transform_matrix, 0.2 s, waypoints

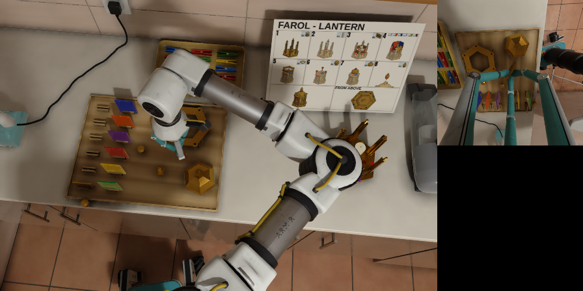R 439 -212 1086, 0 0 -100, -68 74 0, 0, tips 0 -8 199, 4 4 199, -4 4 199. Base. Camera 63 -264 2041, 36 -6 -93, -16 -99 0
matrix: -0.737 -0.675 0.002 0.439 -0.675 0.737 0.002 -0.212 -0.003 0.000 -1.000 1.086; gripper: 0.000; thumb: 0.000 -0.008 0.199; index: 0.004 0.004 0.199; middle: -0.004 0.004 0.199
base: 0.000 0.000 0.000

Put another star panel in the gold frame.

matrix: -0.824 -0.566 0.002 0.428 -0.566 0.824 0.003 -0.280 -0.003 0.002 -1.000 1.092; gripper: 0.009; thumb: 0.000 0.008 0.194; index: -0.011 -0.006 0.192; middle: 0.012 -0.006 0.191
